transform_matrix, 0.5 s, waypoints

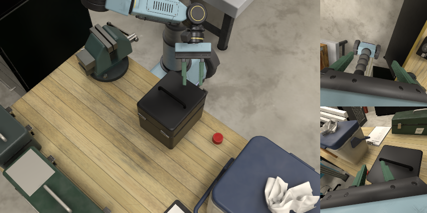R 438 -491 238, 53 -64 -55, -81 -59 -9, 40. L 350 -68 316, 0 0 -100, 0 -100 0, 110. Camera 740 -990 1123, -32 36 -88, 76 65 -1
right matrix: 0.263 -0.805 0.531 0.438 -0.491 -0.586 -0.645 -0.491 0.830 -0.091 -0.550 0.238; gripper: 0.040
left matrix: 1.000 0.001 0.000 0.350 0.001 -1.000 -0.001 -0.068 0.000 0.001 -1.000 0.316; gripper: 0.110

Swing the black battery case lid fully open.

right matrix: 0.344 -0.462 0.817 0.404 -0.258 -0.883 -0.391 -0.552 0.903 -0.076 -0.423 0.252
left matrix: 1.000 0.001 0.000 0.351 0.001 -1.000 0.000 -0.068 0.000 0.000 -1.000 0.316
